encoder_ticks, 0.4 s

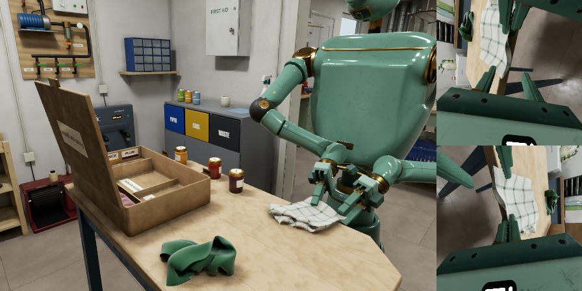R joints 65 6 -124 106 28 -108 68, 380 30 16, 81 20 -55, 56 0 83, 2. L joints 19 43 -76 120 -15 -70 19, 364 117 6, 81 -24 -54, -56 0 -83, 56. Torso joints 387. Base. Camera 1127 390 438, -65 -70 -30, -73 68 1
2787,2118,633,3255,2365,820,2825,2,2259,2540,1178,3417,1880,1253,2261,56,387,0,0,2048

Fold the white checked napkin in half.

2786,2117,631,3252,2363,823,2825,0,2312,2529,1183,3382,1929,1281,2240,61,388,0,0,2048
